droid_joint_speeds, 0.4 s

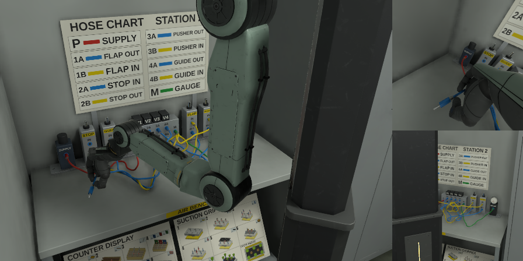R joints 20 -5 106 4 -61 20, 549 -123 57, 15 23 -96, 82 -57 0, 8, tips 22 36 128, 24 74 130, 8 52 89, -13 48 80. Torso joints 761. Base. Camera -57 642 733, 28 -84 -46, -95 -32 0

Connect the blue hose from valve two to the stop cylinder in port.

[0.00, 0.00, 0.00, 0.00, 0.00, 0.00, 0.94, -0.002, -0.007, 0.006, -0.004, 0.017, 0.008, -0.002, 0.000, 0.002, 0.000, 0.001, 0.003, 0.000, 0.000, 0.000, 0.000]
